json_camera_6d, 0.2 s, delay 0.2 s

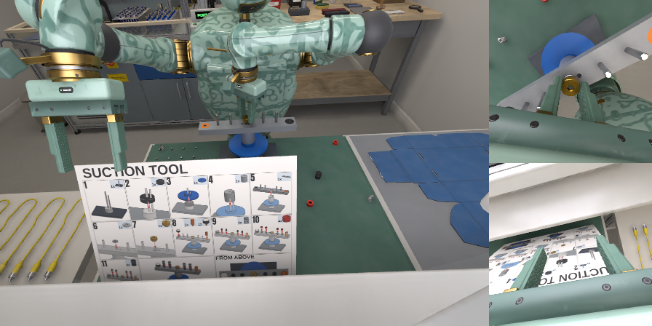R -234 0 363, 3 97 25, -100 3 1, 75. L 8 -140 715, 5 72 70, -73 -45 51, 26. Base. Camera 577, -5 -72 -70
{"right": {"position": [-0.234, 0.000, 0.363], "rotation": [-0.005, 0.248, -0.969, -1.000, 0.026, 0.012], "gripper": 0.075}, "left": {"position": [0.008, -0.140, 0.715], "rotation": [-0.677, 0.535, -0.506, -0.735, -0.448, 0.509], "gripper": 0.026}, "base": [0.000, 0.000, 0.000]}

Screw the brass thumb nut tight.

{"right": {"position": [-0.234, 0.001, 0.363], "rotation": [-0.005, 0.248, -0.969, -1.000, 0.026, 0.012], "gripper": 0.075}, "left": {"position": [0.007, -0.140, 0.716], "rotation": [-0.677, 0.534, -0.506, -0.734, -0.449, 0.509], "gripper": 0.041}, "base": [0.000, 0.000, 0.000]}
